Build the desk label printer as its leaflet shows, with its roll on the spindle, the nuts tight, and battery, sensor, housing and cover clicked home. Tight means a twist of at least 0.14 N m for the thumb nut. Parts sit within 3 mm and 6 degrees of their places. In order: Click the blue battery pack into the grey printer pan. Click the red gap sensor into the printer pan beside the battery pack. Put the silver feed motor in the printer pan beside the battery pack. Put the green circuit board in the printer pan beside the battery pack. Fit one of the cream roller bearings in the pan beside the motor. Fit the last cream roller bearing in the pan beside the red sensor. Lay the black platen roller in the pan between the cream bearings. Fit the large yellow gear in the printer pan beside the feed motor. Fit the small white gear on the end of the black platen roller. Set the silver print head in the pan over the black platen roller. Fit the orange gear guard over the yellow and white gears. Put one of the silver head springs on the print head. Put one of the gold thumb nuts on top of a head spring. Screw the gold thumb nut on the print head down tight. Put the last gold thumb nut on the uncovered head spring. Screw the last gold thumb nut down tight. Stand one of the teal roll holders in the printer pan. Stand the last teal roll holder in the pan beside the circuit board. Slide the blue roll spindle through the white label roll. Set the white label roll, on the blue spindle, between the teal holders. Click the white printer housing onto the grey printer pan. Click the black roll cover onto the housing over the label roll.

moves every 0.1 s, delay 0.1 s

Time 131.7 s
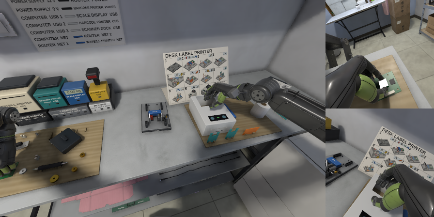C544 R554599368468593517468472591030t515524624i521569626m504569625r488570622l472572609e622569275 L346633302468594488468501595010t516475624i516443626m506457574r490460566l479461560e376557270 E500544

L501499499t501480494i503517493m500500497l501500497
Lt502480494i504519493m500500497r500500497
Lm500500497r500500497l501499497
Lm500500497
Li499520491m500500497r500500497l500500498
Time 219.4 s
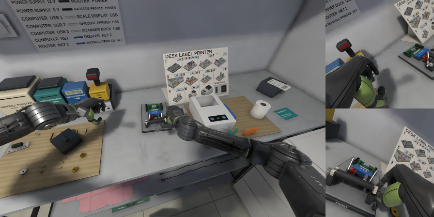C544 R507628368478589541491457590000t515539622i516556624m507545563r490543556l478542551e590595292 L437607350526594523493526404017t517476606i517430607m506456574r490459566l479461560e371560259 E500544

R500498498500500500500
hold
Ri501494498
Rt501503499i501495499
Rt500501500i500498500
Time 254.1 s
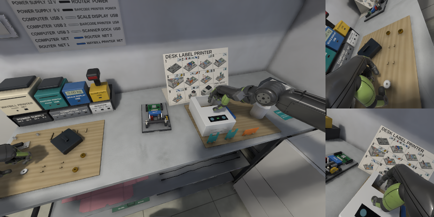C544 R558600365468593516468473591017t515524624i515569626m506544574r490541566l479539560e626559273 L364631304501600499428500430019t517477607i517429608m506456574r490460566l478461560e368550227 E500544

hold
R501500499
hold
R501500499
R501500499
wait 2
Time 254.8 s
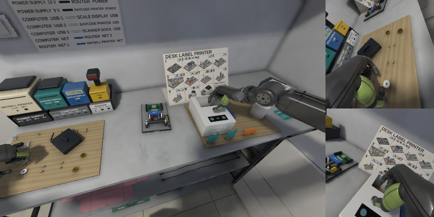C544 R558601365468593516468473591017t515524624i515569626m506544574r490541566l479539560e626559273 L364630304500600499428500430019t517477607i517429608m506456574r490460566l478461560e368550227 E500544

hold
L500504500
L501509500
L501514500
L501517500500499500500
L501513499
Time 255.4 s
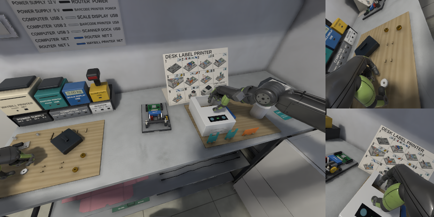C544 R558601365468593516468473591017t515524624i515569626m506544574r490541566l479539560e625560273 L364634304500600499428500430019t517477607i517429608m506456574r490460566l478461560e368551229 E500544

L501507499
L500502499
L501500499
L501499499
hold
hold
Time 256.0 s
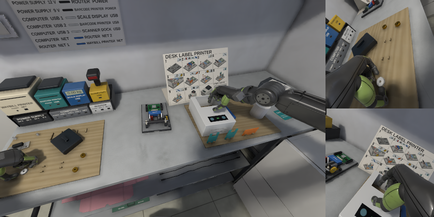C544 R558601365468593516468473591017t515524624i515569626m506544574r490541566l479539560e626560273 L364639304500600499429500430019t517477607i517429608m506456574r490460566l478461560e367552231 E500544

hold
L501499499t501495500i501505500
hold
Li501505500
Li500505500
Lt500499500i500505500
Lt500498500i500505500
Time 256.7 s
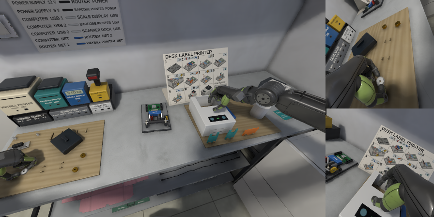C544 R558601365468593516468473591017t515524624i515569626m506544574r490541566l479539560e626560273 L364639304500600499429500430010t518472607i518436608m506456574r490460566l478461560e367552231 E500544

Lt500497500i501505500
Lt500500499i500501499
L500500499t500498498i500503498m500500498r500500499l501500499
Lt500497498m500500497r500500497l501500497
Lt501496499i501504499m500500497
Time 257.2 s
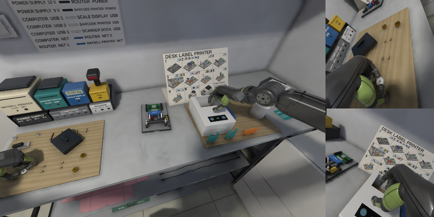C544 R558601365468593516468473591017t515524624i515569626m506544574r490541566l479539560e625560273 L364639304500600499429500430008t517471606i518439608m506456573r490460565l479461559e367552231 E500544

Lt500496498i501505498m500500497r500500497
Li501506498m500500497r500500497l501500498
Lm500500497l501499498
Lm500500497r500500497l501499498
Lm500500497r500500497l500500498
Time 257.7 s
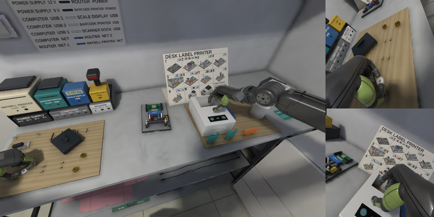C544 R558601365468593516468473591017t515524624i515569626m506544574r490541566l479539560e625560273 L364639304500600499429500430007t518470607i518438608m506456568r490460561l479460555e367552231 E500544

hold
R500499499 Lt500497498m500500497r500499497l500500498
R497496498499500502500 L501499500
R493491496498500504500t500497500i500504500 L501497500
R486487492497500507500 L501492499m500499498r499499499l500499499
R479484488496500510500 L502487499t499499499i501504498m500499500r499498500l500499500
